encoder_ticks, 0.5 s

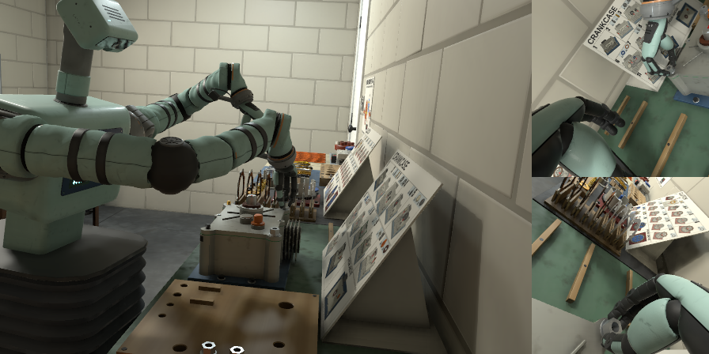R joints 97 12 -59 69 102 -77 19, 496 192 982, 0 -1 -100, 23 97 -1, 12, tips 11 27 104, 18 51 105, 4 51 105. L joints -32 93 71 129 125 -90 54, 365 360 1093, 0 0 -100, -98 19 0, 66, tips 13 0 105, 20 -79 106, 5 -78 105. Torso joints 202. Camera 741 -872 1241, -26 95 -18, 96 28 6
3146,2182,1377,2836,3211,1175,2266,12,11,27,104,18,51,105,4,51,105,1687,3109,2858,3519,3471,1025,2659,66,13,0,105,20,-79,106,5,-78,105,202

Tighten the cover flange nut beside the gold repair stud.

3300,2139,1187,2893,3065,975,3259,0,15,39,101,17,41,102,4,47,103,1686,3108,2857,3517,3470,1026,2657,66,13,0,105,20,-79,106,6,-79,105,202
